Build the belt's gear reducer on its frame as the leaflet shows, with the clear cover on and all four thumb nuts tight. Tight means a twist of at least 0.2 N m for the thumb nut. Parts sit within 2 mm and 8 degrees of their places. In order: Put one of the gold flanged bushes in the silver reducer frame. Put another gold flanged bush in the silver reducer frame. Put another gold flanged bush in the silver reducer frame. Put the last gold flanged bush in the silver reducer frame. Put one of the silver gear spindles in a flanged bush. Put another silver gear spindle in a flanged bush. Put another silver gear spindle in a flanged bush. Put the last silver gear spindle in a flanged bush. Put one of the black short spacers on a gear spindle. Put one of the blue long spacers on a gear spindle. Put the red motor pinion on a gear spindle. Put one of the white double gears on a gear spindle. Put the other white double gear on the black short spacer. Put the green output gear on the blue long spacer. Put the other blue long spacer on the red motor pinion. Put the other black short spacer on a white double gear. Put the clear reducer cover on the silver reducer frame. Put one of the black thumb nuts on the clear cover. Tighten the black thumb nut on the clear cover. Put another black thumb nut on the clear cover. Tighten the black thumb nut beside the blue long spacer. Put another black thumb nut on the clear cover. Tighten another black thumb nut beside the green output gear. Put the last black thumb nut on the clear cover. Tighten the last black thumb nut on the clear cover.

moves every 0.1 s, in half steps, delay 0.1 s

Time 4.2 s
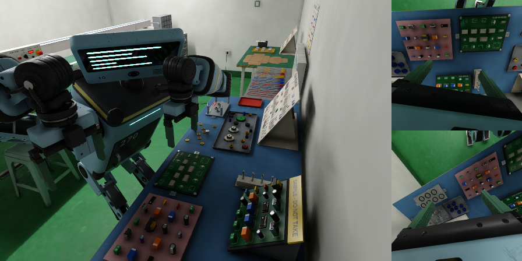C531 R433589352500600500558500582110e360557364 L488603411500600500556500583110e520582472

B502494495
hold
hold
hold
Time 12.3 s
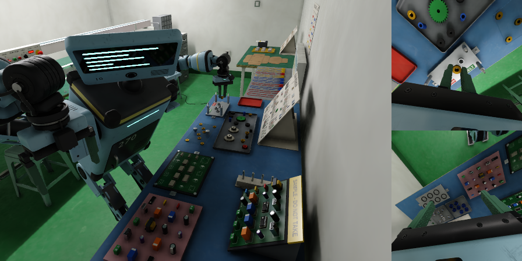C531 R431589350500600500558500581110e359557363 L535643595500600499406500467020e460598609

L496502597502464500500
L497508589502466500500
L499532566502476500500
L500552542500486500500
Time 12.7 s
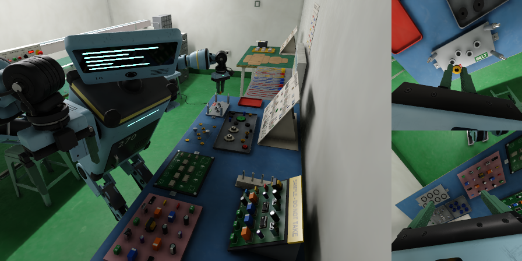C531 R431589350500600500558500581110e359557363 L534647614500600500416500445020e458598609

L500556520500494500500e496518500
L501548506e496520500
L500532500
L500516498
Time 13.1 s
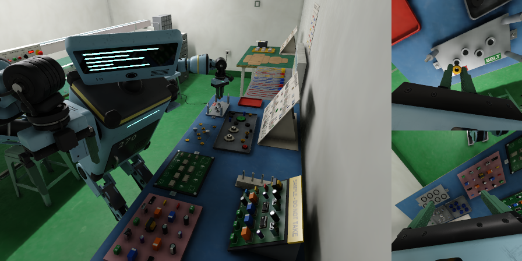C531 R431589350500600500558500581110e359557363 L534657617500600500418500443020e458601610

L500508498
hold
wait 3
L500500500
L500504502
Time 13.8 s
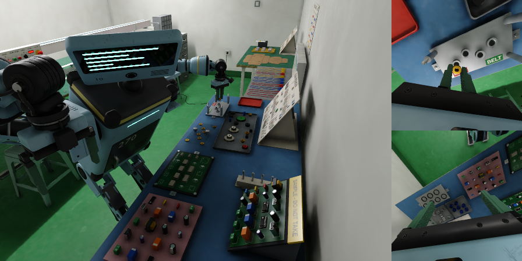C531 R431589350500600500558500581110e359557363 L534658617500600500418500443020e458601610

L500508502
L500510502
L498512502
L498512502
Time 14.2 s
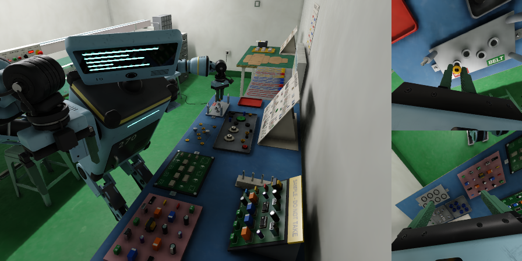C531 R431589350500600500558500581110e359557363 L534660617500600500418500443020e458602610

L498510500
L500510500
L500512502
L498512502
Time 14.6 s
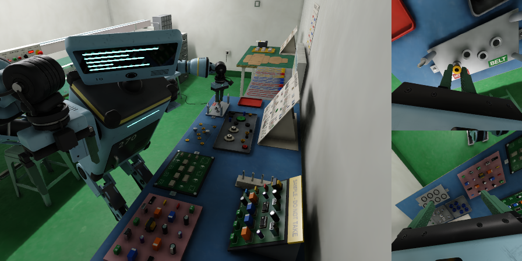C531 R431589350500600500558500581110e359557363 L534662617500600500418500443020e458602610

L498510500
L500510500
L500510500
L500510500e498510500
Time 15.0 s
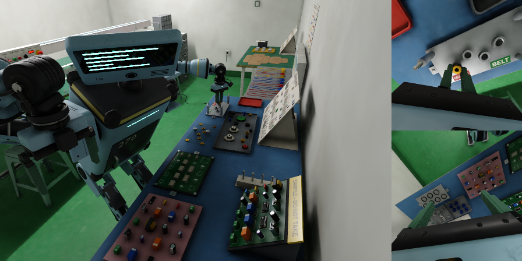C531 R431589350500600500558500581110e359557363 L534665618500600500418500443020e458603610

L500508500
hold
hold
L500502500500500500515
L500502500500500500508
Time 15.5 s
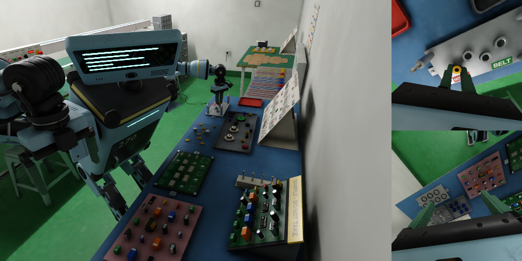C531 R431589350500600500558500581110e359557363 L534666617500600500418500443020e458604610

hold
hold
L500498500
L500488500
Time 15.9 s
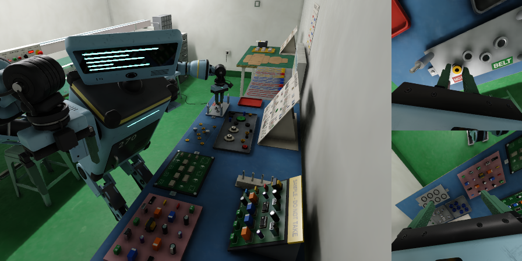C531 R431589350500600500558500581110e359557363 L534666618500600500418500443028e458604610

L500474500
L500450500
L500430498e496480498
L502424486500506500500e502486500
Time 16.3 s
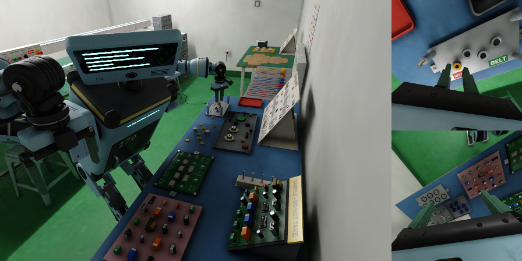C531 R431589350500600500558500581110e359557363 L534658617500600500418500443028e457601610

L505432469500514500500
L509458455500526500500
L510484447500534500500
L512498438500538500500
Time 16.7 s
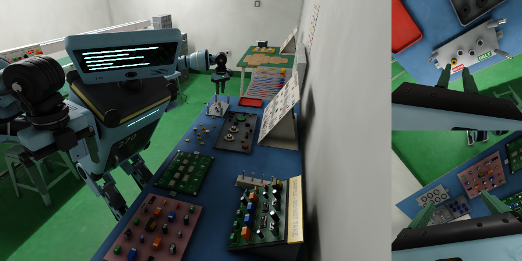C531 R431589350500600500558500581110e359557363 L535646610500600500411501455028e459598610

L511500436500538500500e518506500
L511500434500536500500e522506500
L511500434498536500500e528502499
L513500432498538500500e528506501
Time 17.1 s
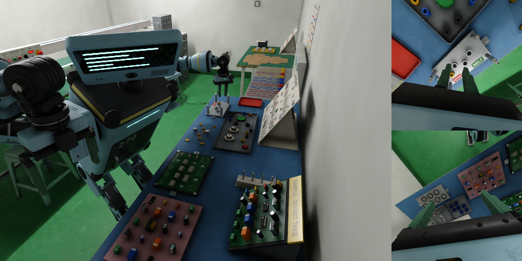C531 R431589350500600500558500581110e359557363 L538646596500600501402501482028e463599610

L513500430500538500500
L513502432500538500500
L511502434500536500500
L512500438500536500500
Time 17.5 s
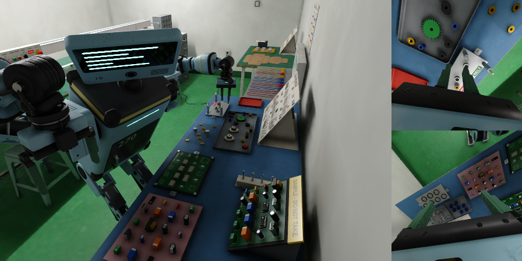C531 R431589350500600500558500581110e359557363 L541646581500600500401500511028e471599609

L512498440500538500500
L512500440498538500500e545508491
L510500439498538502500e545510491
L509500437500536500500e547506489
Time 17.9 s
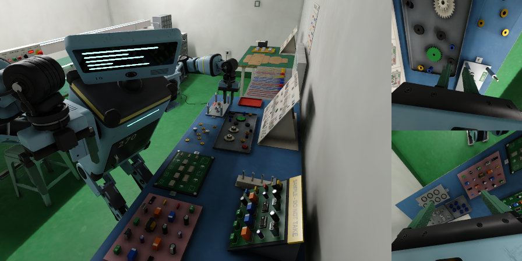C531 R431589350500600500558500581110e359557363 L544646568500600500408500539028e480600608

L511500436500536500500e551504487
L514500438500538500500e553506484
L512500438500538500504
L510500441500536500500
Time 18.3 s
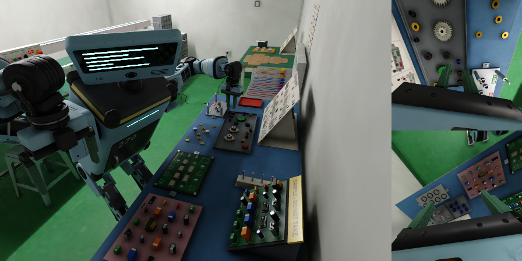C531 R431589350500600500558500581110e359557363 L546646554500600501423500563028e492601605

L510500441498536500500
L512500438498538500497
L513500436500538500500
L513500434500538500500
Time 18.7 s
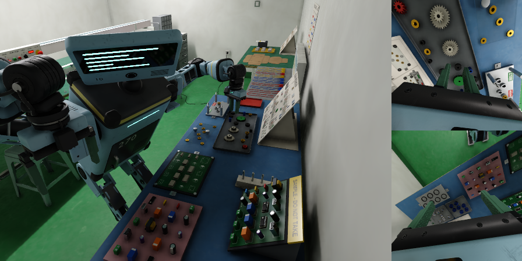C531 R431588350500600500558500581110e359557363 L549646540500600500444500583029e504602599

L513500430500536500500
L513500430500536500500
L511500432500538500500
L511502434500538500500
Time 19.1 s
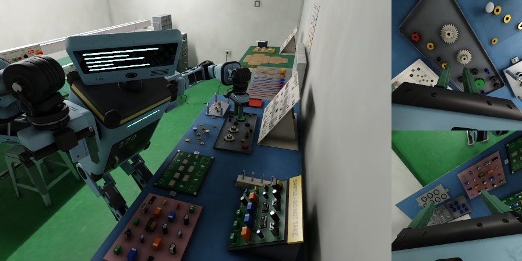C531 R431589350500600500558500581110e359557363 L552646525500600500469500595029e517604590

L512502438500536500500
L510508445498536500500
L509516451498536500500
L509534457500528500500e527504469
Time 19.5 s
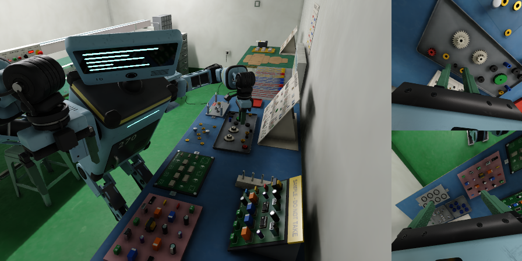C531 R431589350500600500558500581110e359557363 L554647512500600500497500600029e526607581

L508548463500518498500
L504554477
L499552490500502500500
L500534498
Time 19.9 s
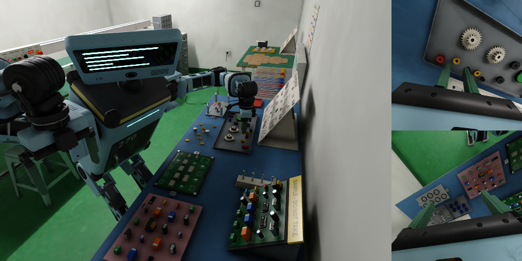C531 R431589350500600500558500581110e359557363 L556657506500600500509500600029e529609577

L502518500
L500508500
hold
hold
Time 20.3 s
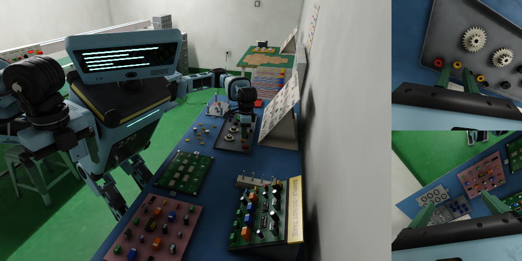C531 R431589350500600500558500581110e359557363 L556661505500600500509500600029e529609577

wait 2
L500506502
L500512502
L500522502
L500530504
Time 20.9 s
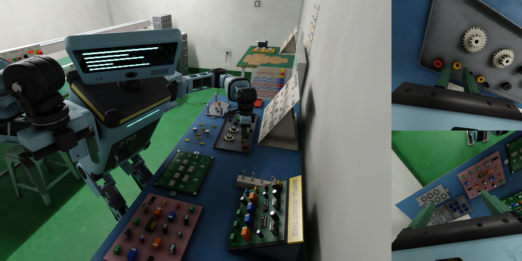C531 R431589350500600500558500581110e359557363 L556663506500600500509500600029e529610578

L500526504
L500516500
L500508500
hold
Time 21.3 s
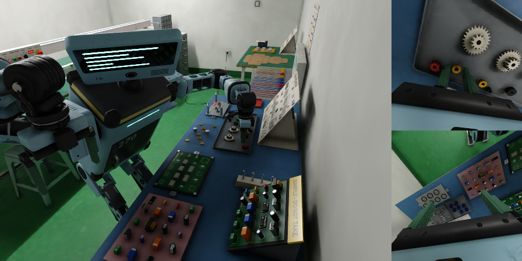C531 R431589350500600500558500581110e359557363 L556668506500600500509500600029e528611578

hold
L500500500500500500471
hold
hold
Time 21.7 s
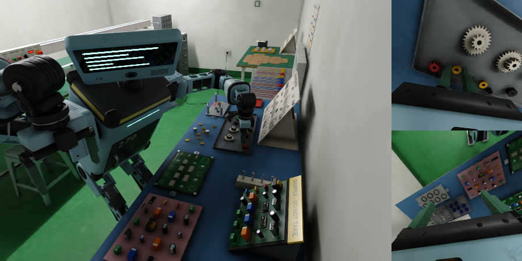C531 R431589350500600500558500581110e359557363 L556668506500600500509500600020e528611578

hold
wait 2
L500490500
L500474500
L500452500
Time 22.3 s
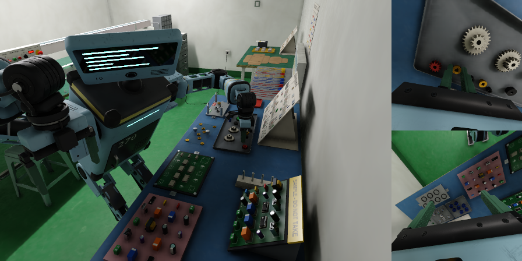C531 R431589350500600500558500581110e359557363 L556665506500600500509500600019e528610578

L500432504
L498418518500498500500
L494416535500494500500
L490438555500482500500
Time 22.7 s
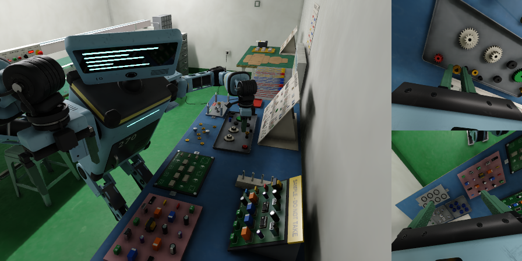C531 R431589350500600500558500581110e359557363 L555649510501600500507500600019e526607580

L486464572500470502500
L483484588500466502500
L482494598500464500500
L481500603500464500500e414492565
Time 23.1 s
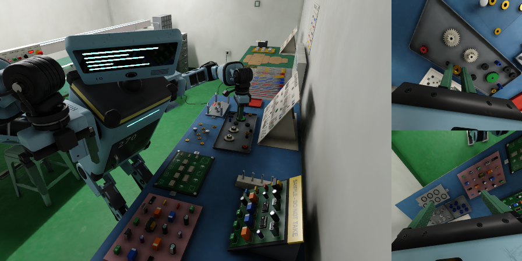C531 R431589350500600500558500581110e359557363 L552644528500600500482500598019e512603594

L481500601500466500500
L482500598500466500500
L482500598502466502500
L483500600502464502500
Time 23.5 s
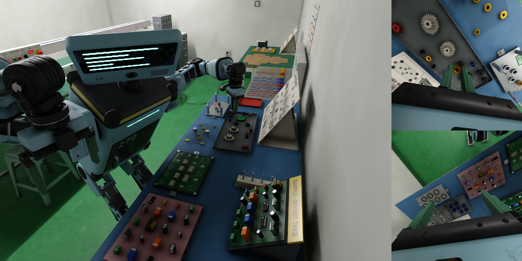C531 R431589350500600500558500581110e359557363 L547644550500600500457501590019e493601604

L481500601500464500500e416496527
L481500601500464500500e424502520
L482500598500464500500
L482500598502466500500
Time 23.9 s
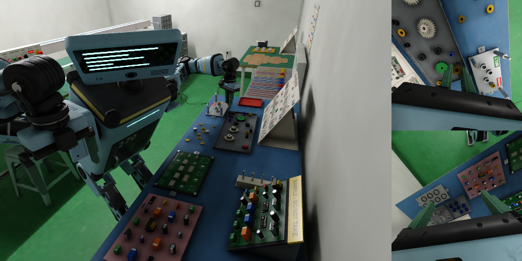C531 R431589350500600500558500581110e359557363 L543644572500600499434501575019e476601609

L483500600502466500500
L481500603500466500500e448498504
L481502603500466500500e452506503
L484508596502466500500
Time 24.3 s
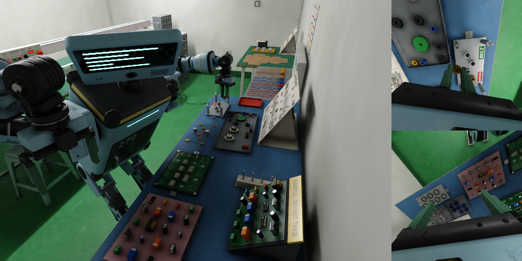C531 R431588350500600500558500581110e359557363 L538644595500600499417501556019e463601610

L487520582502468500500
L490546553500480500500
L495566527e492520501
L499566510
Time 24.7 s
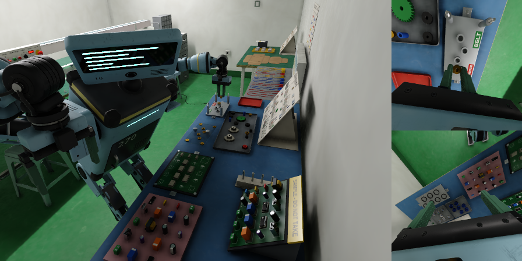C531 R431589350500600500558500581110e358557363 L536653608500600499409500542019e459602610

L500552502
L500532498
L500516498
hold
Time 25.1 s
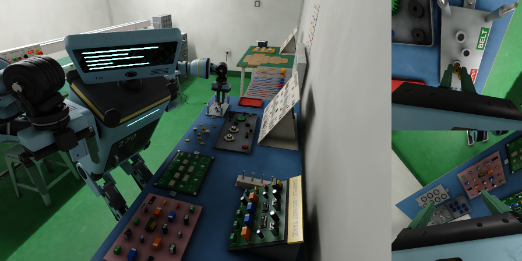C531 R431589350500600500558500581110e358557363 L536661608500600500409500542019e459604610

hold
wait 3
L500502500
L500506500
L500508500
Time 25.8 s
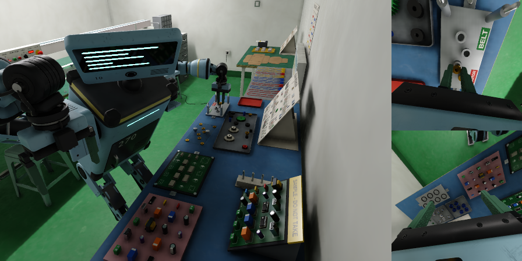C531 R431589350500600500558500581110e358557363 L536662608500600500409500542019e459604610

L500510500
L500510500
L500510500
L500510500
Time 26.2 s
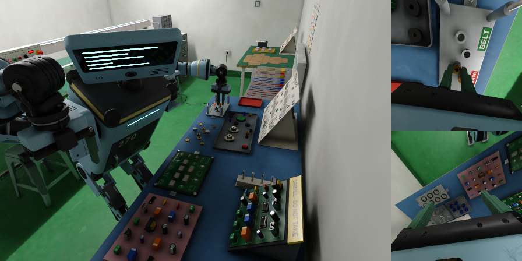C531 R431589350500600500558500581110e358557363 L536664608500600500409500542019e459604610

L500512500
hold
L500502500
hold
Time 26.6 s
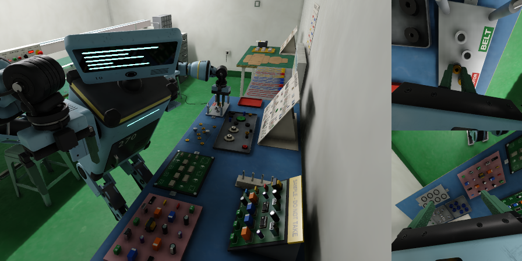C531 R431589350500600500558500581110e358557363 L536666608500600500409500542019e459604610

hold
L500500500500500500515
L500500500500500500508
hold
hold
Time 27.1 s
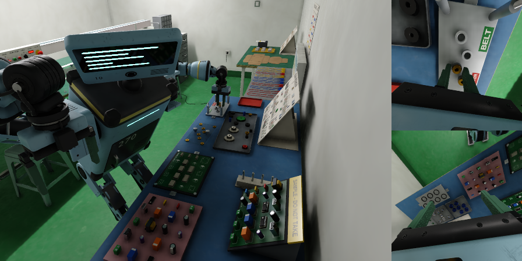C531 R431589350500600500558500581110e358557363 L536666608500600500409500542027e459604610

L500496500e502506500
L500486500e502504500
L500468500e502494500
L500446500e502488500
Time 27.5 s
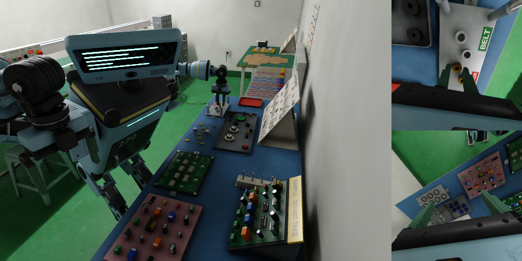C531 R431589350500600500558500581110e359557363 L536662608500600500409500542027e459604610

L503430492e506486499
L507420475500504500500e512478499
L517436450500510500500e526482499
L526468425500514502500e540494500
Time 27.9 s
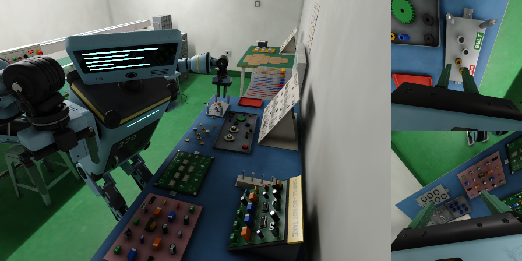C531 R431588350500600500558500581110e359557363 L538647602501600500411501545027e461601610

L530492408500516502500e552500498
L532500402500516500500e558500496
L532500402500518500500e564500493
L534500402500518500500e567502491
